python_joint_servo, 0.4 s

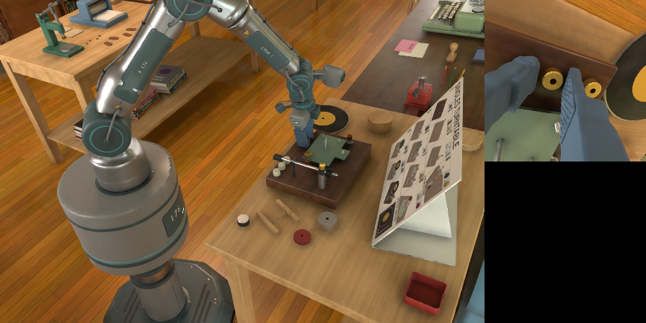R joints -26 36 106 21 31 23, 527 292 55, 6 23 -97, 24 94 24, 28. Torso joints 138. Base. Camera 662 -810 876, -24 73 -63, 97 23 -10
arm.servo_j([-0.452, 0.631, 1.846, 0.365, 0.534, 0.398])
arm.gripper.move(0.028)
torso.move(0.138)
base.move(0.000, 0.000, 0.000)

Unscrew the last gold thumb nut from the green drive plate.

arm.servo_j([-0.446, 0.562, 1.881, 0.309, 0.526, 0.612])
arm.gripper.move(0.031)
